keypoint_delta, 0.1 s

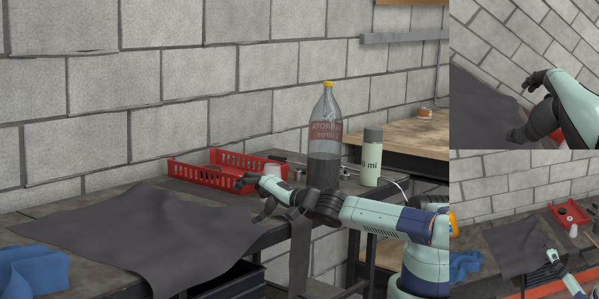R 71 516 1683, -64 60 49, -47 -80 36, 80, tips 15 0 125, 23 94 125, 6 95 125, -10 40 66, -21 39 60. Camera 1524, 1 22 98, 100 -2 0

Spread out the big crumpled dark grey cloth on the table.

R530544463478476522500469508t500500500m500500500r499500500l500500499
